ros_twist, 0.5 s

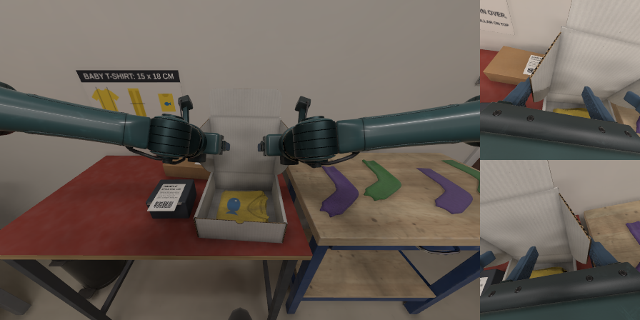R 533 -106 218, 86 6 -50, 7 -100 0, 86. L 543 85 218, 85 -15 -50, -17 -99 0, 86. Base. Head 0 32. Camera 119 0 430, 85 0 -52, 0 -100 0

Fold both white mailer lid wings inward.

right_twist: {linear: {x: -0.005, y: -0.003, z: 0.003}, angular: {x: 0.00, y: -0.02, z: -0.19}}
right_gripper: {position: 0.073}
left_twist: {linear: {x: 0.000, y: 0.006, z: 0.003}, angular: {x: 0.00, y: 0.00, z: 0.15}}
left_gripper: {position: 0.075}
cmd_vel: {linear: {x: 0.000, y: 0.000}, angular: {z: 0.000}}
head: {pan: 0.00, tilt: 0.00}
